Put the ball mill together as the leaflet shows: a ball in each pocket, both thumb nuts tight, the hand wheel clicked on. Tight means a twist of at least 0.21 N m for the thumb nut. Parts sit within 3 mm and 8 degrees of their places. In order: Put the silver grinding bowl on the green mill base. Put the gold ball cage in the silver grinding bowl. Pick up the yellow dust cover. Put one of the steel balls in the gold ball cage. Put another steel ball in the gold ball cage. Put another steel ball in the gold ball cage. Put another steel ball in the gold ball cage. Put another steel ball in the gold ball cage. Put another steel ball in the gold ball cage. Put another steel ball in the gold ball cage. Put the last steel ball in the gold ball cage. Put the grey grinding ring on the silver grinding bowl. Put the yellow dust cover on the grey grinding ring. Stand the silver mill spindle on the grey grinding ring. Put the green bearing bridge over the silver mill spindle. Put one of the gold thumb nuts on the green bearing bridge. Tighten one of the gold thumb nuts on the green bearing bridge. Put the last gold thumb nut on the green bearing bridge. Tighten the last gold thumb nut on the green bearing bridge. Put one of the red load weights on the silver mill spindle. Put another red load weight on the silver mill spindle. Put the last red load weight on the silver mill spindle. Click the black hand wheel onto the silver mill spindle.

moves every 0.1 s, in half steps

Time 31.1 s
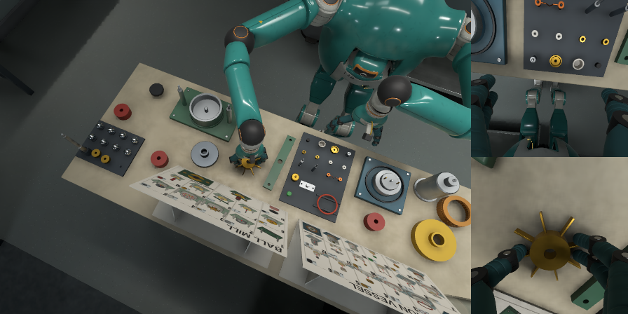C570 R511723331500600499598500520057t500463645i512537647m488537647e503661405 L594693343500600500406500534126t500575645i512426647m488426647e664655328

hold
Rt500504500i500496500m500496500
Rt500505500i500495500m500495500
Rt500505500i500495500m500495500
Rt500505500i500495500m500495500
Rt500505499i500496499m500496499
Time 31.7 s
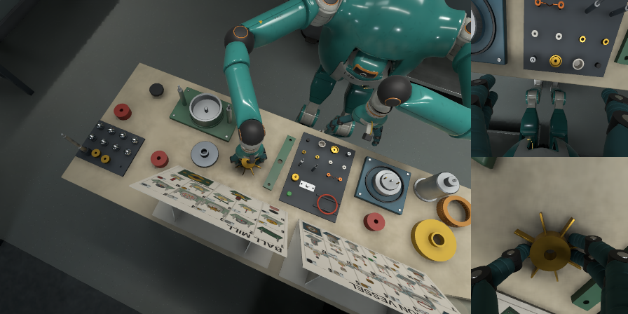C570 R511724331500600499598500520047t500468646i512532647m488532647e502661405 L594693343500600500406500534126t500575645i512426647m488426647e664655328

Rt500514497i500489498m500489498
Rt500519494i500485496m500485496
R500498500t500512497i500492498m500490498
R500488500t500508498i500496499m500492499
R500472500t500505499i500498500m500494499
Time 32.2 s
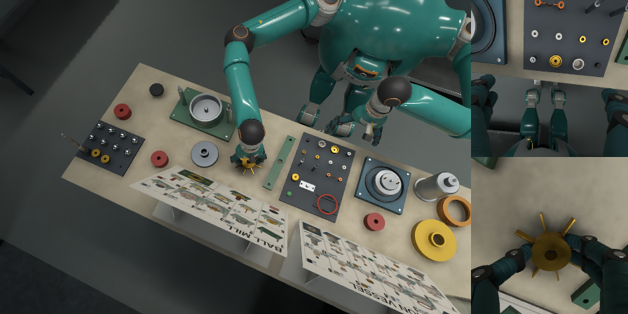C570 R511722331500600500598500520038t500472645i512526646m488529646e502660405 L594694343500600500406500534126t500575645i512426647m488426647e664655328

R501452498t500504499i500499500m500495499
R500434500t500502500i500500501m500496500
R491418505t500502500m500497500
R478414514t500501500i500501500
R457428526t500499500m500499500
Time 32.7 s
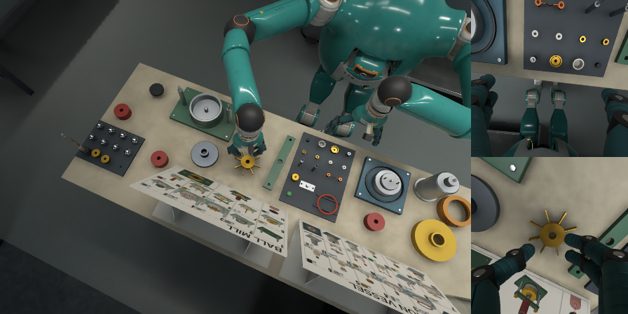C570 R508703333500600499598500520037t500473645i512527646m488527647e502653406 L594693343500600500406500534126t500575645i512426647m488426647e664655329

R439444536t500497500i500503500m500502500e487470533
R503502499e501500498
R531524481
hold
hold
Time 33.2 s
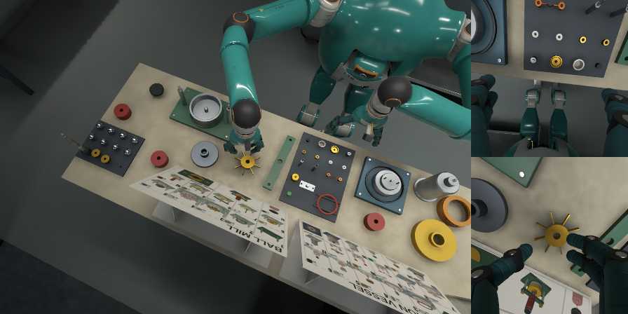C570 R506702333500600499598500520042t500470645i512529646m488529647e502652407 L594693343500600500406500534126t500575645i512426647m488426647e664655328

hold
R503512499t500498500i500501500m500501500
R507524494500498500500t500495500i500505500m500504500
R512538492
R514548493500496500500m500504500
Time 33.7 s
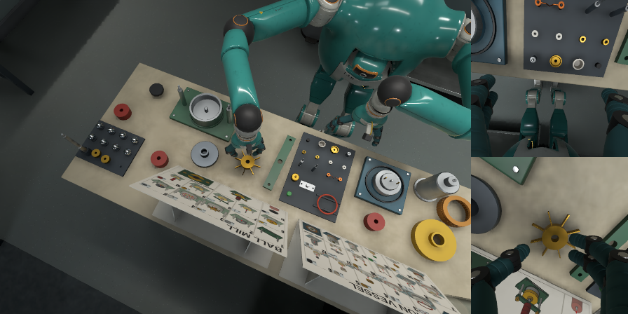C570 R508708332500600499598500521049t500466645i512533646m488532647e502653407 L594693343500600500406500534126t500575645i512426647m488426647e664655328

R517552492500496500500t500496500i500504500m500505500
R514552493
R509548495500498500500i500503500
R503542497
R501528498
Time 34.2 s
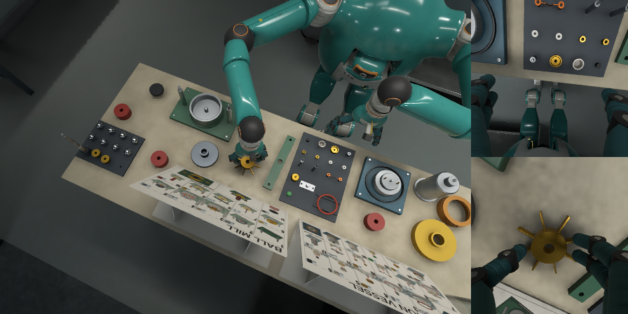C570 R510719331500600500597500523056t500463645i512536646m488536647e502659405 L594693343500600500406500534126t500575645i512426647m488426647e664655328

R500518500
hold
hold
R500500500
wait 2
R500504500
R500506500
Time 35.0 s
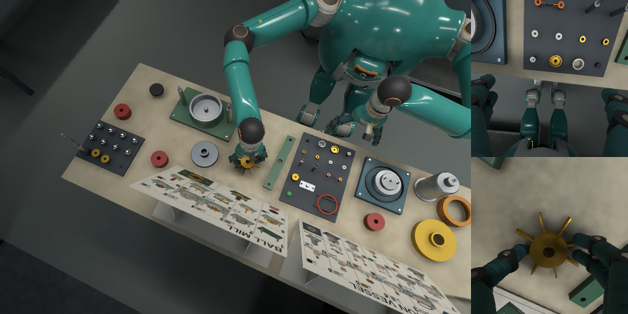C570 R510722331500600500597500523056t500463645i512536646m488536647e502660405 L594693343500600500406500534126t500575645i512426647m488426647e664655328

R500508500
R500508500
R500508500
R500508500
R500506500
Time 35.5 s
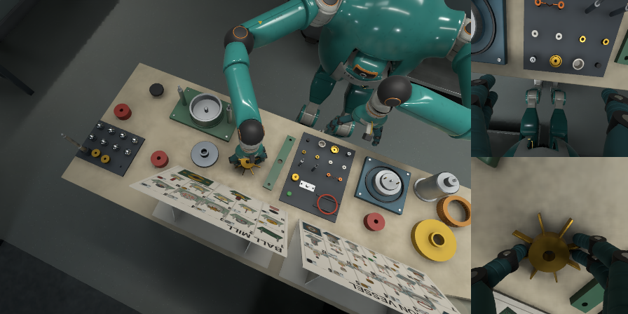C570 R510724331500600500597500523056t500463645i512536646m488536647e502661405 L594693343500600500406500534126t500575645i512426647m488426647e664655328

R500500500
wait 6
Rt500504500i500496500m500496500
Rt500505500i500495500m500495500
hold
Rt500504500i500495500m500495500
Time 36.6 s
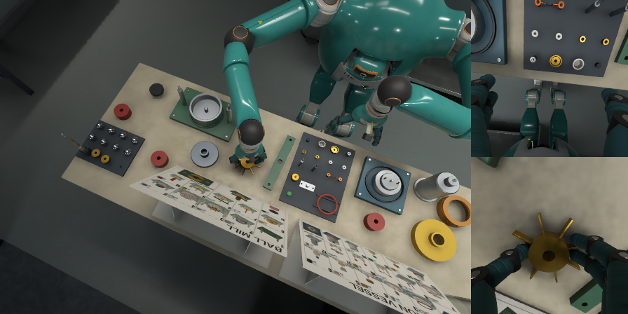C570 R510724331500600500597500523049t500467645i512533646m488533647e502661405 L594693343500600500406500534126t500575645i512426647m488426647e664655328

Rt500504500i500495500m500495500
Rt500504500i500495500m500495500
Rt500499500i500495500m500495500
R500500500i500495500m500495500
Ri500495500m500500499
Ri500495500m500501500
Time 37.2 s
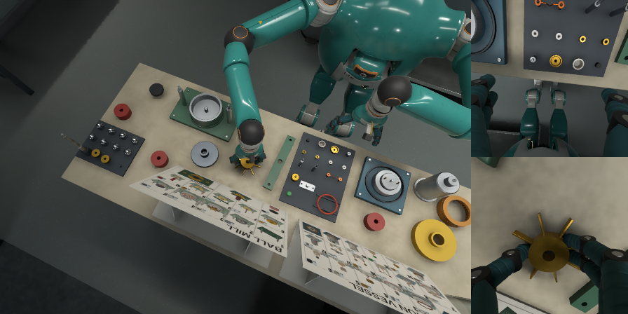C570 R511724331500600500597500523041t500468645i512525646m488528647e502661405 L594693343500600500406500534126t500575645i512426647m488426647e664655328

Ri500495500
Rt500505499i500497499m500496499
Rt500514497i500490497m500488498
Rt500523493i500484494m500482495
Rt500524492i500482493m500481494
R500496500t500518495i500485495m500485496
R500492500t500516495i500486496
